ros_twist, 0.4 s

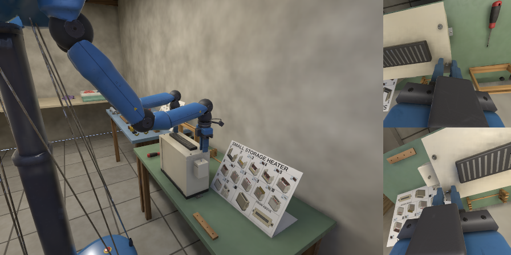R 591 -169 268, -1 0 -100, 12 99 0, 20. L 590 157 268, -1 -1 -100, 33 95 -1, 20. Base. Camera 51 -956 708, 48 81 -32, 86 -51 0

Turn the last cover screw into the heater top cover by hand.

right_twist: {linear: {x: 0.000, y: 0.000, z: 0.001}, angular: {x: 0.00, y: 0.00, z: 0.00}}
right_gripper: {position: 0.002}
left_twist: {linear: {x: 0.000, y: -0.001, z: 0.000}, angular: {x: 0.02, y: -0.01, z: 0.00}}
left_gripper: {position: 0.000}
cmd_vel: {linear: {x: 0.000, y: 0.000}, angular: {z: 0.000}}
